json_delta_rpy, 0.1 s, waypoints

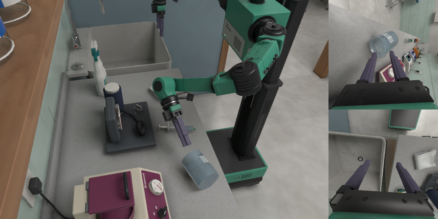R 419 -250 201, 0 -1 -100, 0 100 -1, 78. L 453 422 94, -21 80 -56, -8 55 83, 37. Camera 645 971 812, -14 -71 -69, -98 20 0

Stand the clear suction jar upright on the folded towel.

{"right": {"position": {"x": 0.1, "y": 0.1, "z": 0.3}, "rotation": {"roll": 0.1, "pitch": 0.0, "yaw": 0.6}}, "left": {"position": {"x": -0.9, "y": 0.6, "z": 3.8}, "rotation": {"roll": 8.6, "pitch": 0.6, "yaw": 2.8}, "grip": 0.49}}
